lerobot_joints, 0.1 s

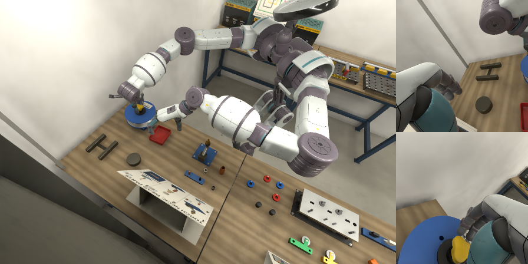R joints 110 14 -107 52 82 -109 148, 862 -182 138, 0 0 -100, -38 -93 0, 58, tips 21 19 153, 34 97 154, 9 97 155. L joints 116 52 -95 112 56 -62 60, 761 155 285, 13 -2 -99, -98 17 -13, 111, tips 21 8 153, 30 -124 155, 5 -124 155. Torso joints 506. Base. Camera 848 703 1000, -26 -54 -80, -93 35 6
{"right_j1.pos": 109.6, "right_j2.pos": 14.3, "right_j3.pos": -107.1, "right_j4.pos": 52.5, "right_j5.pos": 81.6, "right_j6.pos": -108.7, "right_j7.pos": 148.0, "right_grip.pos": 48, "right_thumb_x.pos": 21.2, "right_thumb_y.pos": 18.9, "right_thumb_z.pos": 153.1, "right_index_x.pos": 33.8, "right_index_y.pos": 96.6, "right_index_z.pos": 154.3, "right_middle_x.pos": 9.3, "right_middle_y.pos": 97.2, "right_middle_z.pos": 154.6, "left_j1.pos": 116.1, "left_j2.pos": 51.6, "left_j3.pos": -95.1, "left_j4.pos": 111.9, "left_j5.pos": 56.4, "left_j6.pos": -62.3, "left_j7.pos": 60.1, "left_grip.pos": 93, "left_thumb_x.pos": 21.2, "left_thumb_y.pos": 7.6, "left_thumb_z.pos": 153.2, "left_index_x.pos": 29.7, "left_index_y.pos": -123.8, "left_index_z.pos": 154.8, "left_middle_x.pos": 5.3, "left_middle_y.pos": -123.6, "left_middle_z.pos": 154.8, "t1.pos": 505.6, "forward.pos": 0.0, "left.pos": 0.0, "turn_left.pos": 0.0}

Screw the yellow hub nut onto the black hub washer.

{"right_j1.pos": 111.1, "right_j2.pos": 17.6, "right_j3.pos": -108.3, "right_j4.pos": 60.9, "right_j5.pos": 77.1, "right_j6.pos": -104.4, "right_j7.pos": 140.7, "right_grip.pos": 48, "right_thumb_x.pos": 21.1, "right_thumb_y.pos": 18.8, "right_thumb_z.pos": 152.8, "right_index_x.pos": 33.7, "right_index_y.pos": 96.7, "right_index_z.pos": 154.2, "right_middle_x.pos": 9.4, "right_middle_y.pos": 97.1, "right_middle_z.pos": 154.6, "left_j1.pos": 116.1, "left_j2.pos": 51.6, "left_j3.pos": -95.1, "left_j4.pos": 112.1, "left_j5.pos": 56.3, "left_j6.pos": -62.5, "left_j7.pos": 60.2, "left_grip.pos": 94, "left_thumb_x.pos": 20.4, "left_thumb_y.pos": 7.5, "left_thumb_z.pos": 153.0, "left_index_x.pos": 29.3, "left_index_y.pos": -124.5, "left_index_z.pos": 154.6, "left_middle_x.pos": 5.0, "left_middle_y.pos": -123.5, "left_middle_z.pos": 154.8, "t1.pos": 505.7, "forward.pos": -0.1, "left.pos": 0.0, "turn_left.pos": 0.0}
